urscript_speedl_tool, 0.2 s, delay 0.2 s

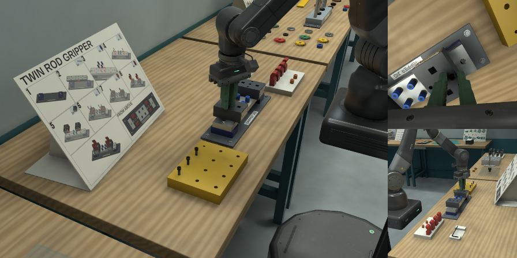R 104 520 963, 0 100 0, -81 0 -58, 15. Base. Camera 616, 1 53 85, 100 -1 0

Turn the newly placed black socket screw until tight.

speedl(in_tool([-0.004, 0.000, -0.002, 0.00, 0.00, 0.00]), a=5)
rq_move(219)
set_base([0.000, 0.000, 0.00])
